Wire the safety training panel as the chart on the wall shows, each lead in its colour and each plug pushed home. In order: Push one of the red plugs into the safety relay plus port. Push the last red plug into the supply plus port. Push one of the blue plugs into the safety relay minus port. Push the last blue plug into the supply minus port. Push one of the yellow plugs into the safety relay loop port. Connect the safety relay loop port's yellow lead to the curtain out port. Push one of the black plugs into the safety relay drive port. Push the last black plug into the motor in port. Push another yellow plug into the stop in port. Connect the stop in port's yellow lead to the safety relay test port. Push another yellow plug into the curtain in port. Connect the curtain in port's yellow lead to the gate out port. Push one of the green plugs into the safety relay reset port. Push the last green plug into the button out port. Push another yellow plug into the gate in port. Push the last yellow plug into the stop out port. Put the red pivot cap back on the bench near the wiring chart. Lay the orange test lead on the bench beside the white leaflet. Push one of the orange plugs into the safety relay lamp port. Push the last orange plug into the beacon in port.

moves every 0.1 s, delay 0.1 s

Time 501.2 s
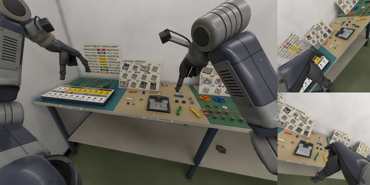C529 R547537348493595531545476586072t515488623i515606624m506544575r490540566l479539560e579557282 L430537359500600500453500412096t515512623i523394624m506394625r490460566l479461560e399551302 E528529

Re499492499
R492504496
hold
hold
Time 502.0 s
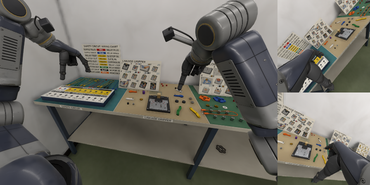C529 R545539348493596528544478587072t515488623i515606624m506544575r490540566l479539560e579555282 L430537359500600500453500412096t515512623i523394624m506394625r490460566l479461560e399552303 E528529

L525515518499503498500
L536521523499505498500e517517526
L546528526499506499500e522523530
L558533527499507499500e528526532
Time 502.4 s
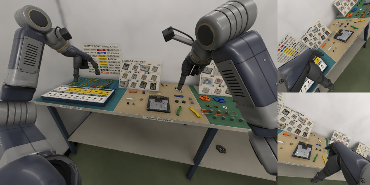C529 R545539348493596528544478587072t515488623i515606624m506544575r490540566l479539560e579555282 L443545368502600498448500415096t515512623i523394624m506394625r490460566l479461560e406558314 E528529

L568536524499509498500e534528533
L577539518499510498500e538529531
L584542510500511499500e542531527
L588543501500511499500e547531524
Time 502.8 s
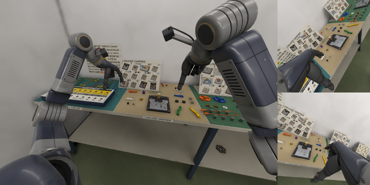C529 R545539347493596528544478587072t515488623i515606624m506544575r490540566l479539560e579555282 L470560378504600495438499422096t515512623i523394624m506394625r490460566l479461560e418567324 E528529

L588542492500512499500e549530519
L583540483500512499500e547529513
L575536477500511498500
L565531474500510498500
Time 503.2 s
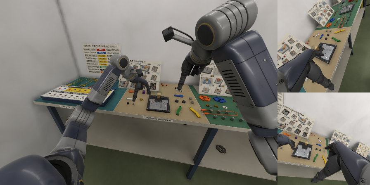C529 R545539347493596528544478587072t515488623i515606624m506544575r490540566l479539560e579555282 L512581374504600493423499436096t515512623i523394624m506394625r490460566l479461560e443584333 E528529

L553525473500509499500
L540519477500507499500
L526512484500504499500
L512505491
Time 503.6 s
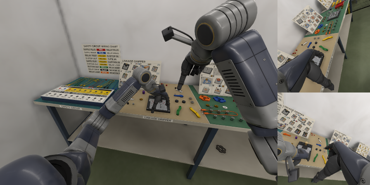C529 R544539347493596528544478587072t515488623i515606624m506544575r490540566l479539560e578555282 L534592364504600492416499446096t515512623i523394624m506394625r490460566l479461560e453589334 E528529

hold
hold
hold
hold
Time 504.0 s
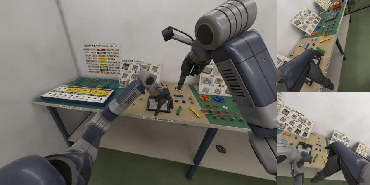C529 R544539347493596528544478587072t515488623i515606624m506544575r490540566l479539560e579555282 L536593363505600492415500447096t515512623i523394624m506394625r490460566l479461560e454590334 E528529

hold
hold
L500499497
hold
hold
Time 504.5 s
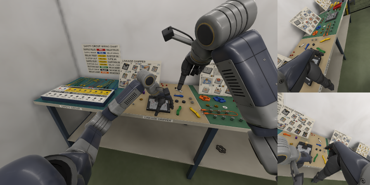C529 R544539347493596528544478587072t515488623i515606624m506544575r490540566l479539560e579555282 L536593363505600492415500447096t515512623i523394624m506394625r490460566l479461560e453590334 E528529

hold
R514504492498500502500t500507502i500493502
R529509485496500504500t500512502i500489502 L501496498500501500500t500496501i500507501m500504500
R538512481497500504500t500511501i500489501e533512486 L506481495499502500500t500488501i500515501m500512500
R541513479498500503500t500511500i500488500e543507477 L513467491498503499500i501514501m500512500
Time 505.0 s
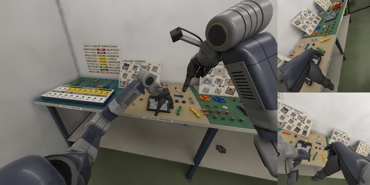C529 R553542343490596525545482588058t515497625i515596626m506544575r490540566l479539560e588559278 L536591362505600492415500447096t515510624i523399625m506396625r490460566l479461560e455587334 E528529

R542514477497500503500t500509499i500490499e548503468 L523465483497504498500t500487500i501511500m500512500
R542513477t500510500i500489500e546500463 L532470476497504498500t500488500i500511500m500512500
R542513478498500502500t500511500i500488500e542501460 L538476473498503499500t500487500i500511500m500512500
R541514479498500502500t500511500i500488500e538499456 L540480472498502499500t500487500i500511500m500512500
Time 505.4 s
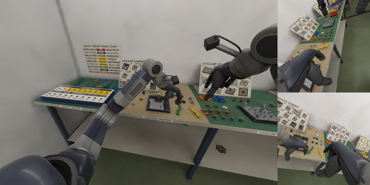C529 R571548334486597522546486588040t515509625i516583625m506544575r490540566l479539560e608560263 L548577355507599487412500452064t515493624i524416626m506413625r490460566l479461560e467577336 E528529

R541514479498500502500t500510500i500488500e532503457 L540483471498502499500t500489500i500512500m500512500
R541513478498500502500t500509500i500490500e523513466 L540485470498502499500t500490500i500512500m500512500
R540514479498500502500t500509500i500495500e517519472 L541486471498503498500t500491500i500506500m500511500
R539514480498500502500t500499500e514520473 L541487471498503498500t500492500i500505500m500505500
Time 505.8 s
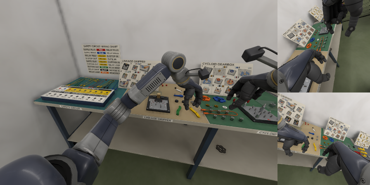C529 R589555325483597519546491588020t515521625i516569626m506544575r490540566l479539560e619565246 L566570342507598484410499455035t515480624i524431626m506428625r490460566l479461560e482569334 E528529

R539514480498500502500t501509498i501488497m500500498r500500499l500500499 L540487471498502498500t500497500m500504500
R537513480497500502500t500503500i499498500m500499500r500500499l501500500 L537488472498503498500t500497500
R532513483496501503500t500509498i500494498m500500499l500500499 L533492476497504498500t500497499i500503499m500504499r500500499l500500499
R525511487496501504500t501517496i502487496m500500497r500500497l500500497 L526495481496504498500t500498500i500500499m501500500r500500499l501500500
